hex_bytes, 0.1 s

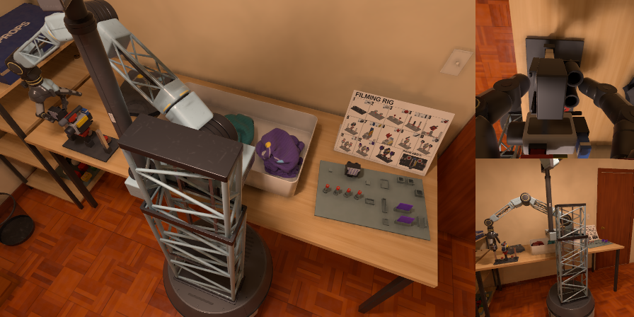R -820 990 1027, 2 100 4, 38 -5 92, 59, tips 0 -42 176, 30 125 157, 0 40 178, -30 125 157. Base. Camera 1181, 0 79 61, 100 0 0

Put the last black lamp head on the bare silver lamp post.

7FD80E7AD8008008009C48008008008008008008007F4800800800800800800800
